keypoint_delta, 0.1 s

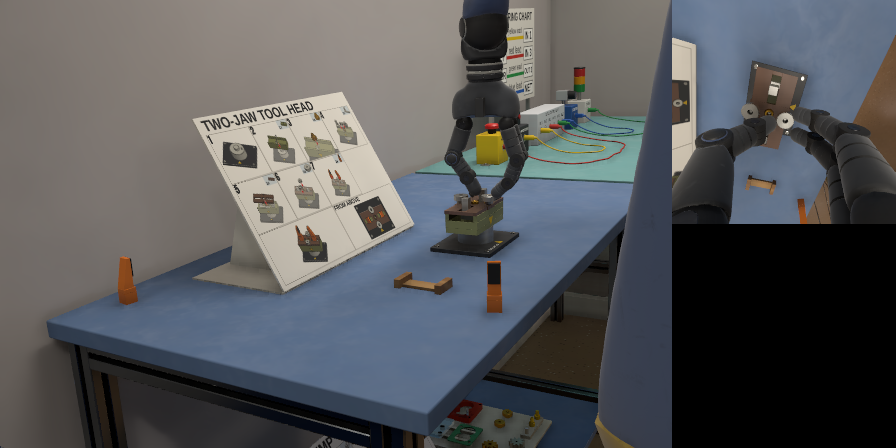R 242 264 1243, 0 100 0, 92 0 -39, 19, tips 0 -21 177, 15 20 178, -15 20 178. Camera 1233, -2 25 97, 100 7 0

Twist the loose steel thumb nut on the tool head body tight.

R500500499492500484507500517t500500500i500500500m500500500
